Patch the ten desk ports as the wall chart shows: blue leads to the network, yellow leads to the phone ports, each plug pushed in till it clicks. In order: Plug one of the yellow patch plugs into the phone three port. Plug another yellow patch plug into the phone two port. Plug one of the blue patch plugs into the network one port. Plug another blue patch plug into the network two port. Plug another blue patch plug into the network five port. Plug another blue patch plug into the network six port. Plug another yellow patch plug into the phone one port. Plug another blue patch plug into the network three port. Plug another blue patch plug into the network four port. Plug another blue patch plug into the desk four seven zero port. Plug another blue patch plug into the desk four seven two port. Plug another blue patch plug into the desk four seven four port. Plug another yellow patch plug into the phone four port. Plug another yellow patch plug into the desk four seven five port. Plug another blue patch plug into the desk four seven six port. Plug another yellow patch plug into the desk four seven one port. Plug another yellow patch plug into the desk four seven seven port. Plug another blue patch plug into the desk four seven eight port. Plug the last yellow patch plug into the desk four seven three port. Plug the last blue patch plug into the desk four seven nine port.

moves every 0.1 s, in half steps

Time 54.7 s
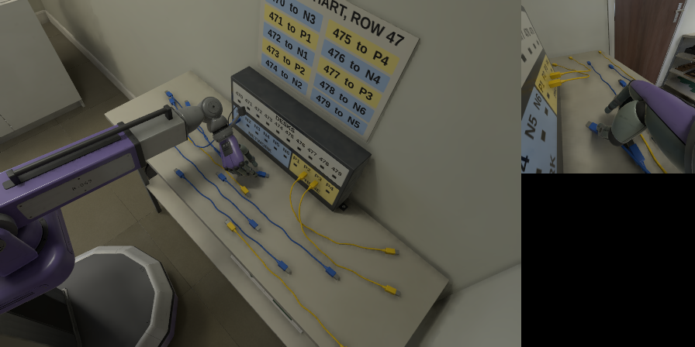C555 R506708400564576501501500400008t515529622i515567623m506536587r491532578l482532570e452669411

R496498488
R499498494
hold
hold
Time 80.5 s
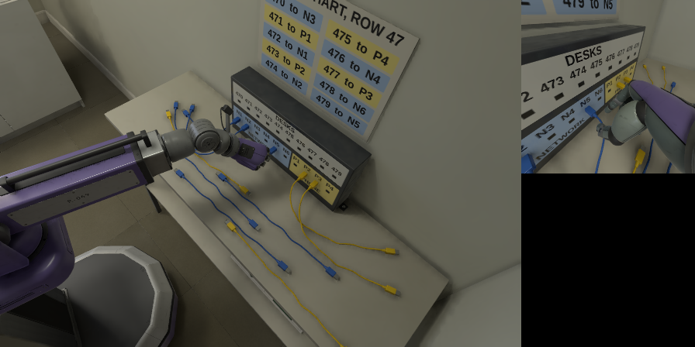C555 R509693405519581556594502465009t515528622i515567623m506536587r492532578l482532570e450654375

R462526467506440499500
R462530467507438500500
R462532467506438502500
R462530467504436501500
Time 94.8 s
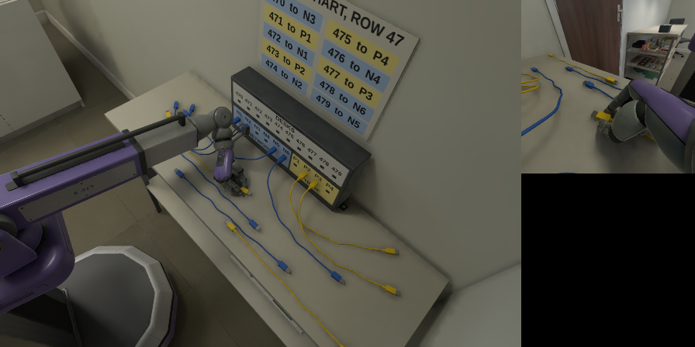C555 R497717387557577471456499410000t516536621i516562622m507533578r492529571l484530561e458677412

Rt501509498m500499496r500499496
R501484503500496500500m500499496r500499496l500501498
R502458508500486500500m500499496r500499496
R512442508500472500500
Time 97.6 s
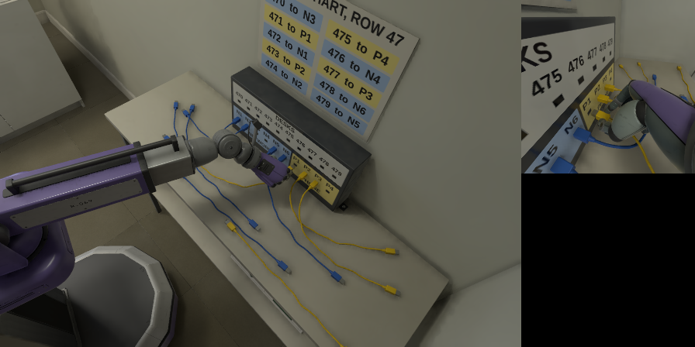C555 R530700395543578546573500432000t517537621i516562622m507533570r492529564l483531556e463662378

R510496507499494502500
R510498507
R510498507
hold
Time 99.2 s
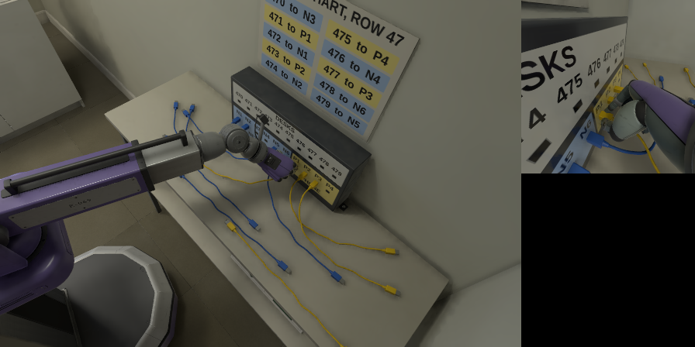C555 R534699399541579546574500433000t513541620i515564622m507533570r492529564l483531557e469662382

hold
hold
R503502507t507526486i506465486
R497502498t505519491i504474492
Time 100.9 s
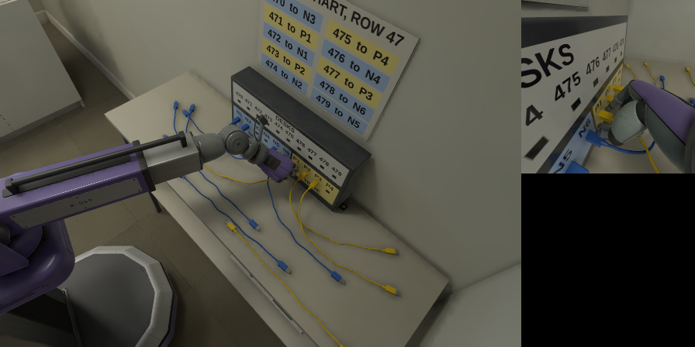C555 R534700399541579547575501434009t515528622i515570623m507535583r491531576l482531568e468662381

R505494489t501497501i500497500m500501504r500501503l500501503
R493474481500504500500t500499500l500501502
R476456472498510499500t499502499m500501502
R459454460498524499500
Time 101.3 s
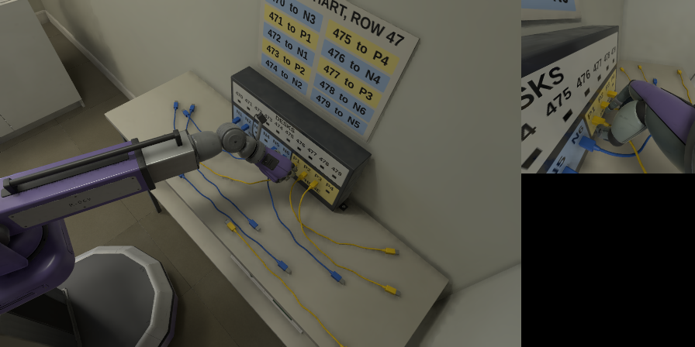C555 R531694394543579544572500430010t515527622i515567623m507536586r492532578l482532570e466658379

R448468455499538497500
R448492460501550498500
R453514466500554500500
R456526468498558499500
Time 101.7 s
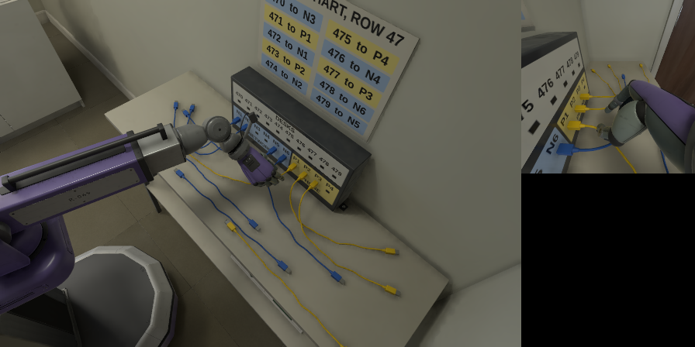C555 R522693385556578527543500410009t515528622i515567623m507536587r492532578l482532570e457656383

R455528467498560499500
R453526466498560499500
R453526466498560499500
R455526467498558499500
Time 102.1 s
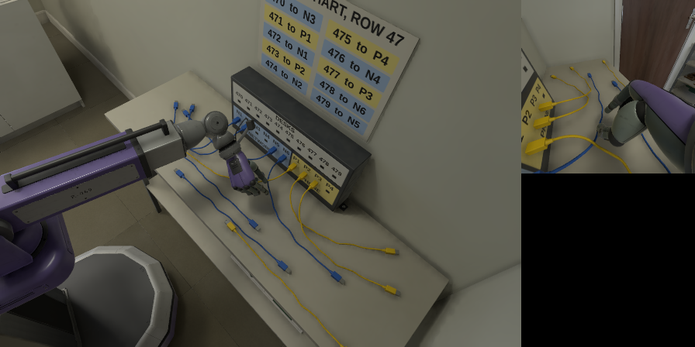C555 R512699377564577501502499400009t515528622i515567623m507536587r492532578l482532570e455661390

R456526465498558499500
R456526465500560500500
R458526466500560500500
R459526468500558500500
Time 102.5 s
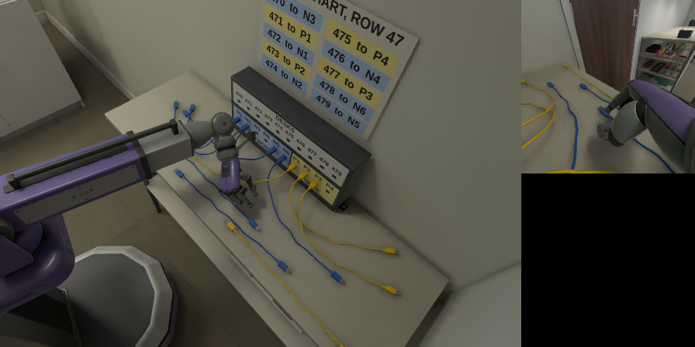C555 R503704369560576475462500408009t515528622i515567623m507536587r492532578l482532570e459666395

R463524470500554500500
R469520474502544501500
R479514481502532501500
R491506489499518502500
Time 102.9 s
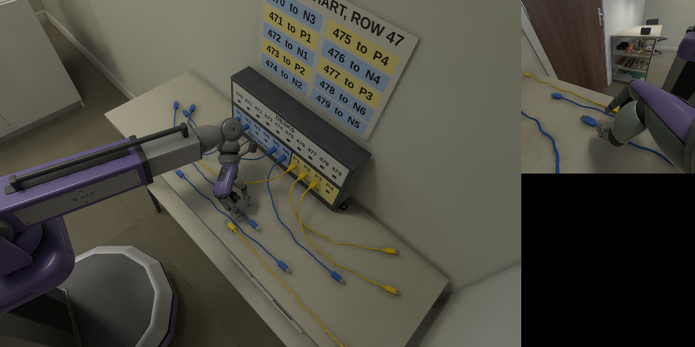C555 R497708364551576460438500422009t515528622i515567623m507536587r492532578l482532570e465669395

R496502495
R498500499
hold
hold
hold
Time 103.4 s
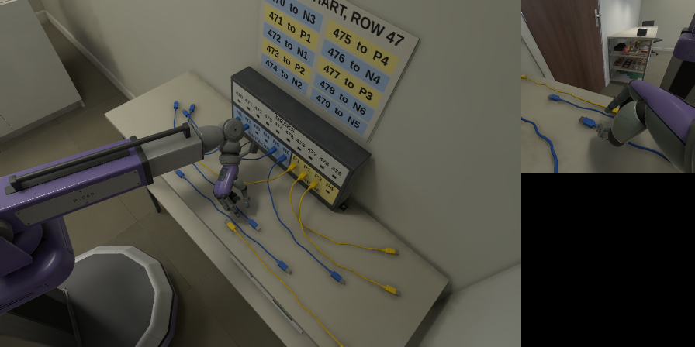C555 R497708364550576459437499423009t515528622i515567623m507536587r492532578l482532570e466670395

R513508487
R527520475503500499500
R532528471503502499500
R528528473t500501500i500498500
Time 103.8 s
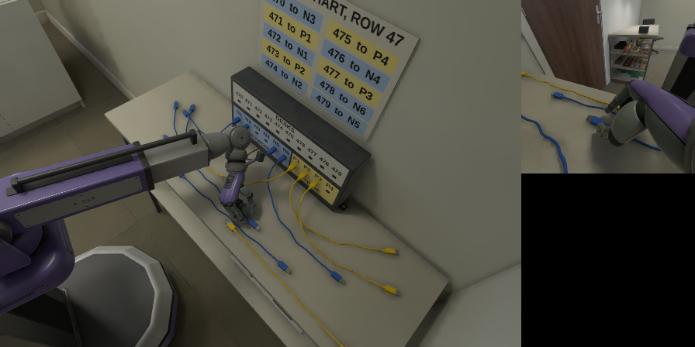C555 R502713360549577459436500423009t515528622i515567623m507536587r492532578l482532570e470673392

R520526482t500502500i500497500
R511522488t501507498i501492498m500499498r500499498l501500499
R503514495t500502500i500499500m499500500r500499500l500500501
Rt500503499i500497499r500500499l501500500
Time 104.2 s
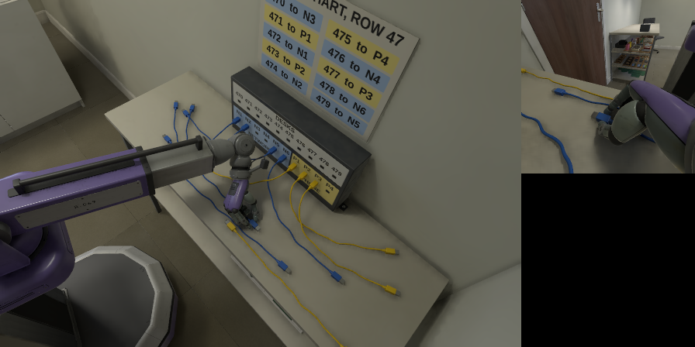C555 R505717358550577459436500423002t516532621i516561622m506536586r492531577l482532569e473677390

Rt500508498i501492499m500499497r500499497l501500498
Rt501515494i503483495m501498496r500499496l501499496
Rt502517494i503482495m501498496r500499496l501499496
Rt502518493i503481493m500498496r500499496l502499496
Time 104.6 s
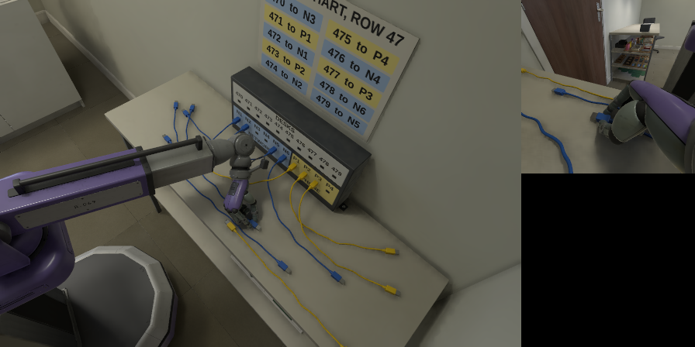C555 R505717358550577459436500423000t515534621i516559622m507534582r492530574l483531566e473677390

Rt502518493m500498496r500499496l502500496
Rt503520493i504480493m500499496r500499496l501500496
Rm500499496r500499496l501499496
Rm500499496r500499496l500500497
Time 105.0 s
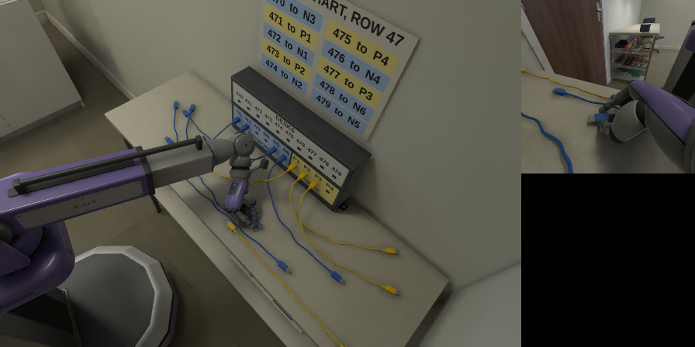C555 R505717358550577459436500423000t514537621i529556621m506532577r492529570l484530560e473677390

Ri493480492m500499496r500499496l500500497
Rt507518493i491480492m500499496r500499496
hold
R500498500t510518492i499479492m500500497r500500497l500501499
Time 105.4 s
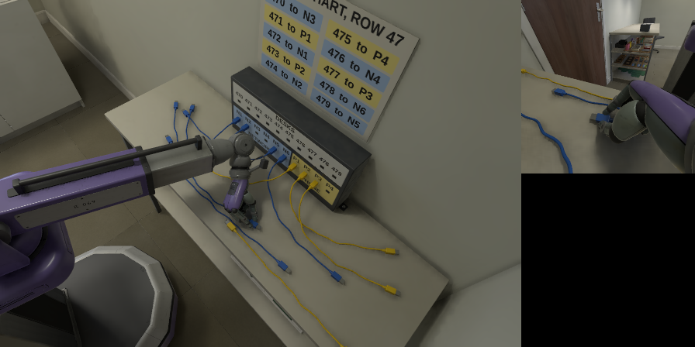C555 R504716358550577459436500423000t515533622i517557621m507531573r492528566l483531558e473677390

R493478507t509521491i502482494
R479454520t506523490i503485495
R456460543t502523490m500501498r500501498
R440480563500498500500
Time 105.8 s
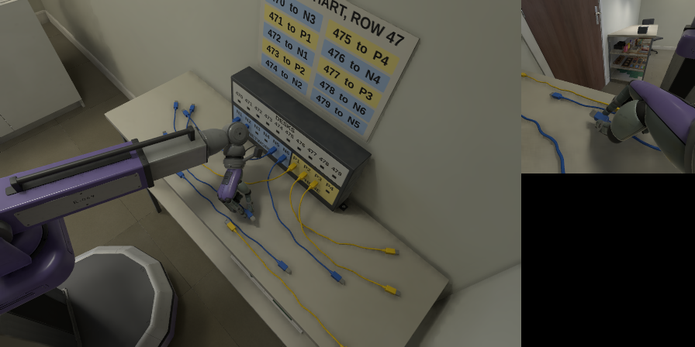C555 R498710365550577460436501423000t520532622i518557621m507532570r492528565l483531556e469671394

R442490579500484500500
R453484584500468500500
R473478579500454500500
R491476566500448500500
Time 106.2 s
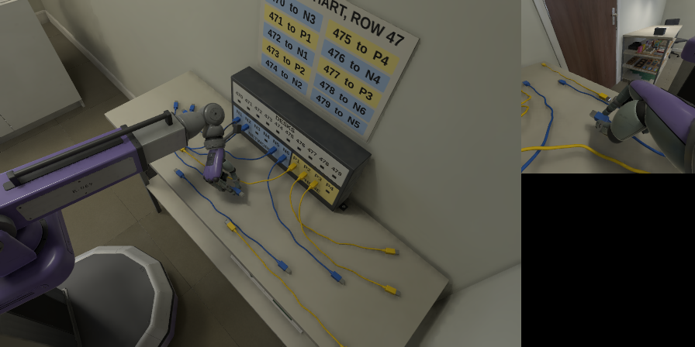C555 R491707380557577470453500412000t519532622i518557621m507532570r492529564l483531556e453669405

R504476558500446500500
R506478555500446500500
R506480555502446501500
R506480555502446501500
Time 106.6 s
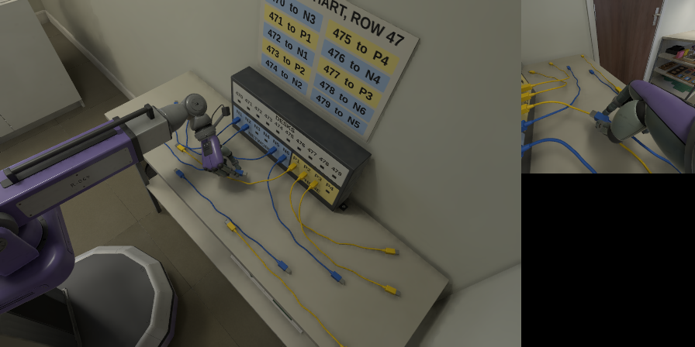C555 R492702395563577497495500400000t519533622i518557621m507532570r492529564l483531556e441665407

R507478553501444498500t500523490
R507480553501444498500
R507480553501446498500
R509478554501446498500
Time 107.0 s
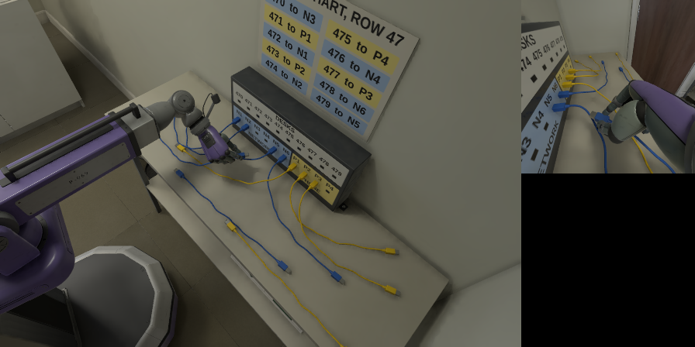C555 R493698408560577521533500406000t517533622i518557621m507532569r492529564l483531556e434662405

R511478556501444498500
R512480554502446501500
R517488553502452501500
R523500552503458499500
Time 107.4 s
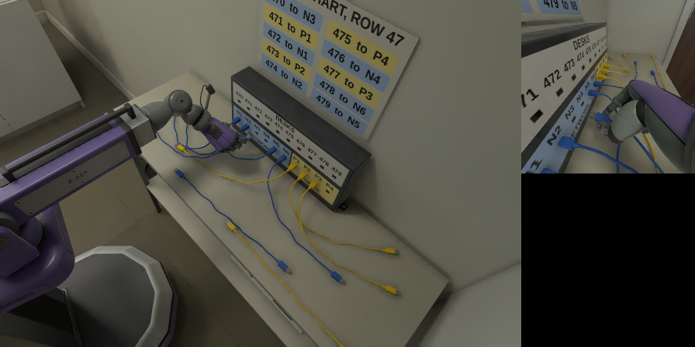C555 R496695421548577541565500424000t517533622i518557621m507532569r492529564l483531556e432659402

R524516540501474498500
R520526523501488498500
R513520509t503523490
hold
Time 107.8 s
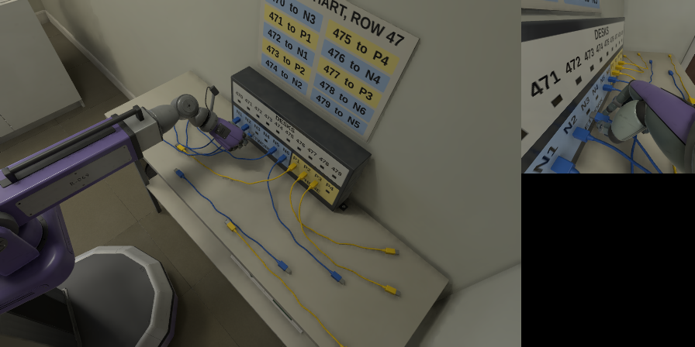C555 R499700426545577545571500429000t517533622i518557621m507532569r492529564l483531556e436662403

R501500498
hold
hold
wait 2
R508500496498498506500t504524490
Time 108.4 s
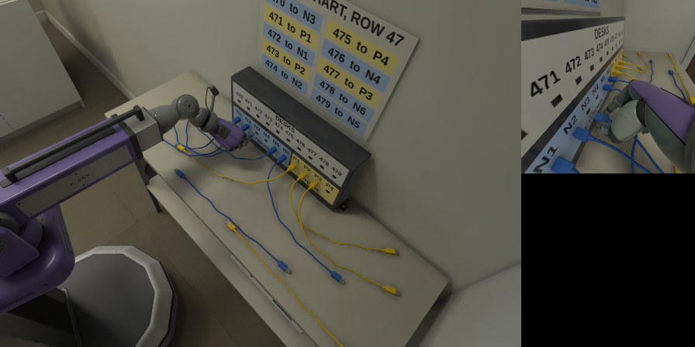C555 R499700426545577545571500430000t517533622i518557621m507532569r492529564l483531556e436663403

R515502496498496511500
R517500500499496512500
R515500503500498507500
R513498506
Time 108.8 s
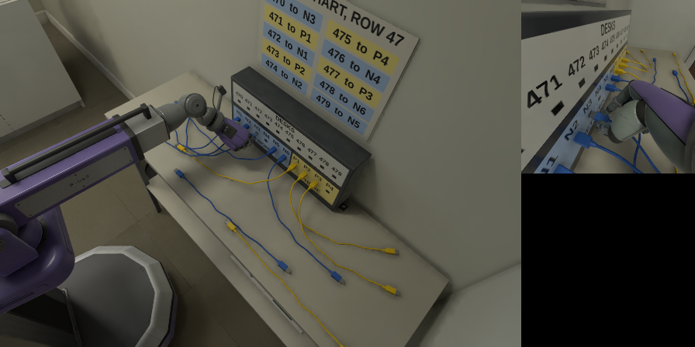C555 R502700426539580545572504431000t517533622i518557621m507532569r492529564l483531556e441661404

R510498507
R507498504
R505500503
hold
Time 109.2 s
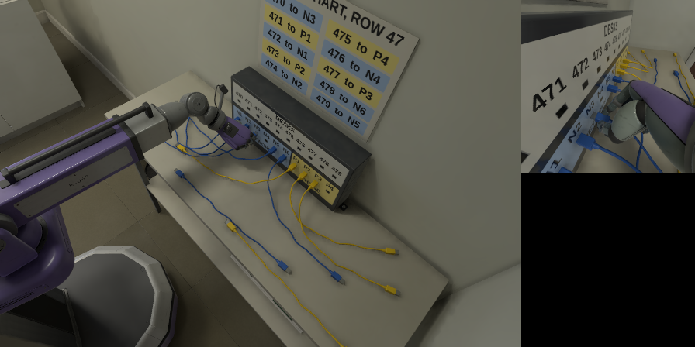C555 R503700427539580545572504431000t516533622i518557621m507532569r492529564l483531556e443660405

hold
Rt506524489i501485495
Rt506528486i502481493
R503502509t507535481i504474489m500500501
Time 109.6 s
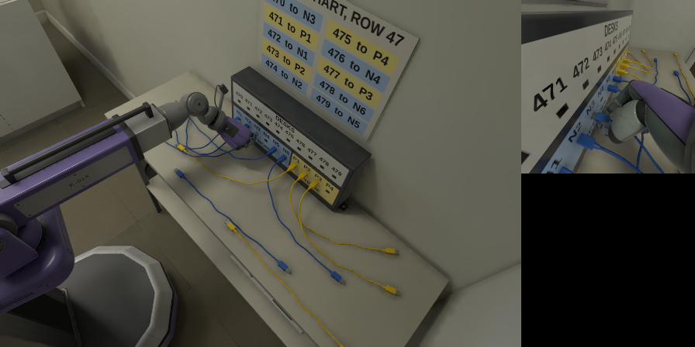C555 R503700427539580545572504431000t516534622i517558621m507532569r492529564l483531556e443661405

R504502515t507535480i505473488
R508502520i505472487
R513502523500498500500i506471487
R518504524t508532482m500500499
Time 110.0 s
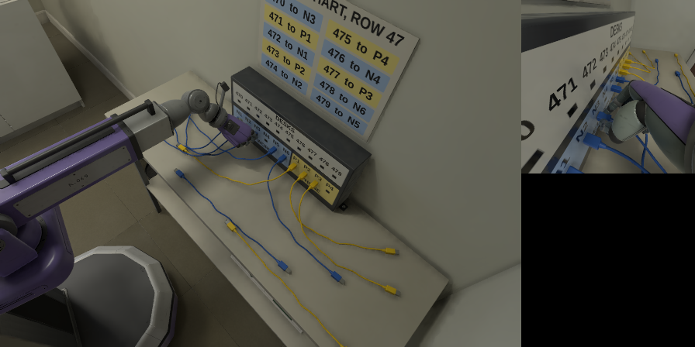C555 R504700430539580545572504431000t515537620i516560622m507532570r492529564l483531556e444660407

R519506522t504529485i507466484
R515506517
hold
hold
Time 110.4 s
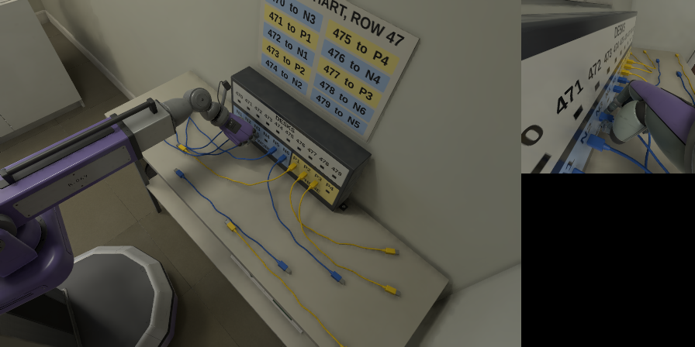C555 R505700431539581545572504431000t511537620i516561622m507533570r492529564l483531556e445660409

R507506504t507526487i506467486
R501504496t505519492i504476491
R501504496t501507498i501492498
Rt499501500i499501500r500500501
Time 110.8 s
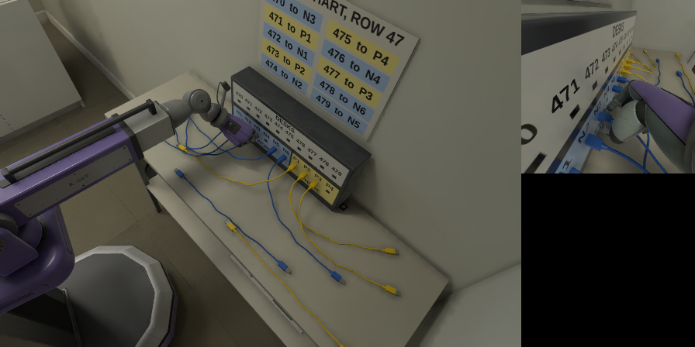C555 R504700430539580545573504431000t513536621i517561622m507532570r492529564l483531556e444660407

Rt498500499i499501500r500500499
Ri499501500r500500499
Rt499500499i499501500r500500499
Rt500499499i499503500
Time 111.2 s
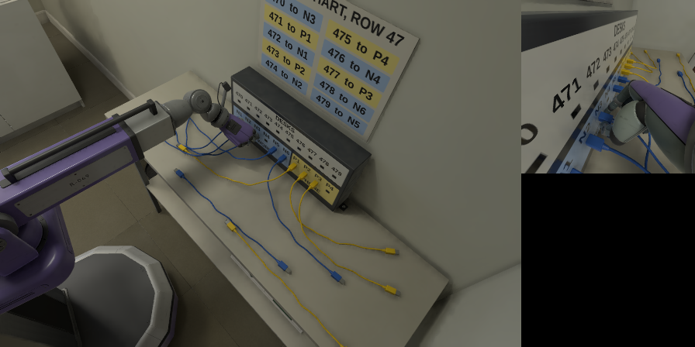C555 R505700430538580545573504431000t511534620i516563622m507532570r492529564l483531557e444661407

Rt501493500i499507501m500500504r500500503l500499504
R499498497t502492501i499506501m500501507l500500504
Rt503493502i500503501m500502512r499501509l500500509
R498494496t503499502i500499500m500504514r499503511l499502512
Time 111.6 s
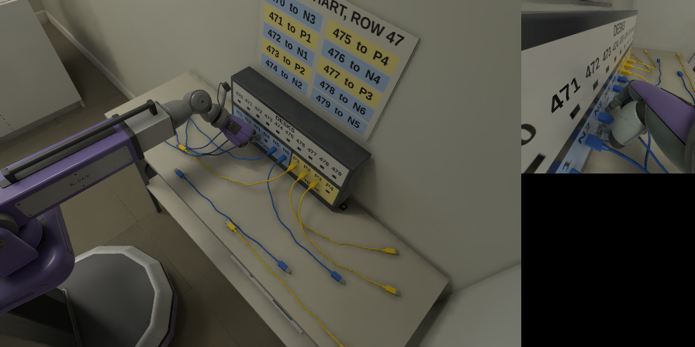C555 R505700430539580545573504431010t514526621i515569623m507534579r492529571l483531563e444661407

R487472484500502500500t502505500i501494499m500503509r499502508l500501509
R476452467500508500500t501502500i500499500m500502505l500501502
R477452438498520499500r500500501l500501502
R486468413498532499500
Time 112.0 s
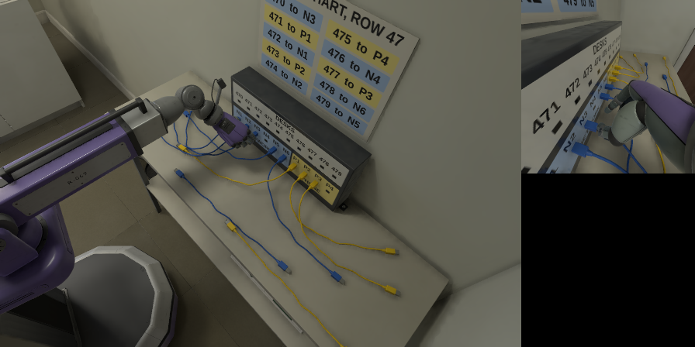C555 R501692421543581541566503425008t515529622i515567623m507536586r492531578l482532569e441655403

R501492395499546497500
R515514385498556496500
R520526381495562497500
R521526379495562497500
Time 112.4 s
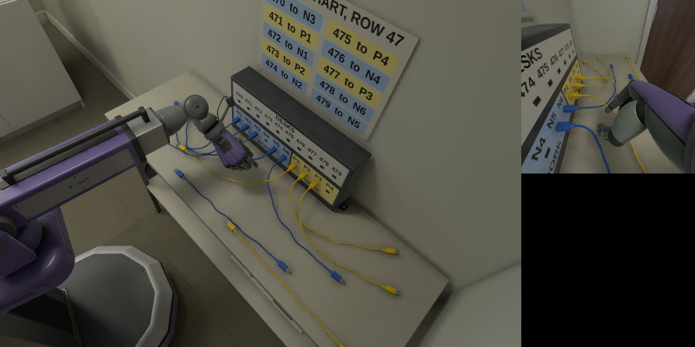C555 R505695397557580520532501405009t515528622i515567623m507536587r492531578l482533570e443656397

R523526380498562496500
R525526377498562496500
R528528377497562498500
R528528377497564498500
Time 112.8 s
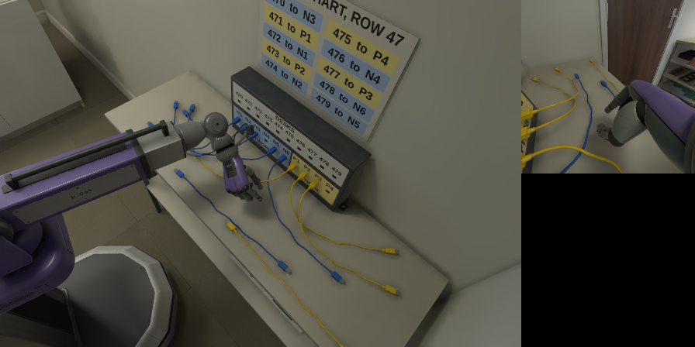C555 R510700371562578493490500401009t515528622i515567623m507536587r492531578l482533570e455662390

R528526377497564498500
R527526378499562497500
R529524379499562497500
R529522387498558499500
